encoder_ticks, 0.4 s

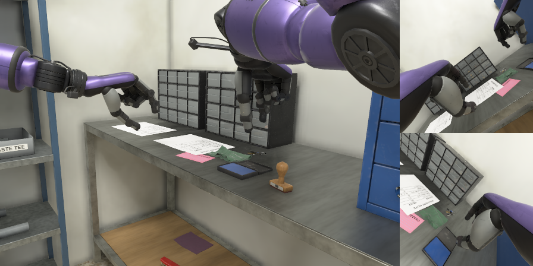R joints -11 41 -5 124 2 -75 57, 604 -571 1043, 13 -7 -99, 86 -49 15, 46, tips 26 32 217, 26 132 219, 11 76 130, -17 71 116, -37 68 104. L joints 48 19 -89 87 -35 -24 90, 737 -173 1019, 41 -45 -79, -53 59 -61, 39, tips 26 -37 218, 30 -127 219, 8 -76 130, -18 -70 116, -37 -68 104. Torso joints 792. Camera -349 -502 1207, 97 11 -22, 11 -99 1
1922,2514,1989,3463,2073,1197,2692,46,26,32,217,26,132,219,11,76,130,-17,71,116,-37,68,104,2589,2264,1038,3036,1655,1776,3070,39,26,-37,218,30,-127,219,8,-76,130,-18,-70,116,-37,-68,104,792

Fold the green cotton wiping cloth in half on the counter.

1923,2516,1987,3465,2074,1184,2691,48,26,31,217,26,133,219,11,76,130,-17,71,116,-37,68,105,2586,2271,1039,3043,1654,1776,3069,40,26,-36,218,31,-128,219,7,-76,130,-18,-71,116,-37,-69,104,792
